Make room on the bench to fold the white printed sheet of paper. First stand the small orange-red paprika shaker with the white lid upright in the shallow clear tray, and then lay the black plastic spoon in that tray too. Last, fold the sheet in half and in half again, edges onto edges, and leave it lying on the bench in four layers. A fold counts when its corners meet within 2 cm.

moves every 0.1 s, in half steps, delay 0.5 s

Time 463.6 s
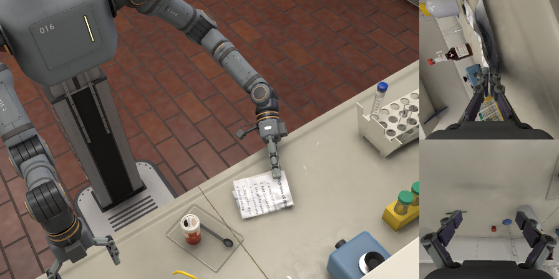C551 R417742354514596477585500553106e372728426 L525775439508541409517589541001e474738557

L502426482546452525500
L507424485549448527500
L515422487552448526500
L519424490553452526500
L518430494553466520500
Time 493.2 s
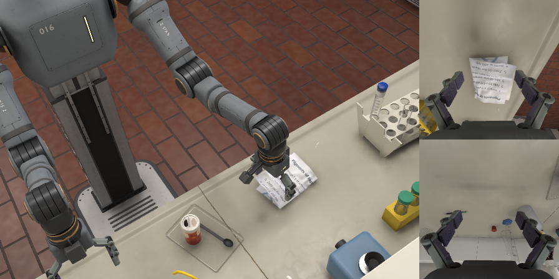C551 R417742353514596477585500553106e372728426 L521772426505600504435500576102e471729490

L498498502
L497492503496500499500
L492480506490500500500
L488464516479500495460
L479452530468500489460
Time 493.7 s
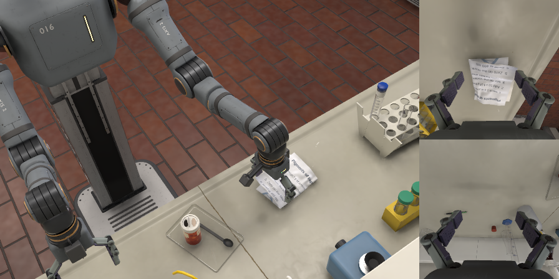C551 R417742354514596477585500553106e372728426 L521773426505600505435500576102e471728489

L469450544463500481460
L463456555463500475500
L458470558462500469460
L460484561457500464460
L461502557452500458460
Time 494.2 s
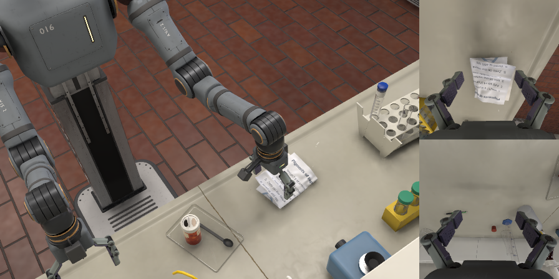C551 R417742353514596477585500553106e372728426 L520769427507600497435507576102e470731492

L464520551447502455466
L465530545443502452500
L468534540443502452500
L477534530445500455500
L488536516449500456500
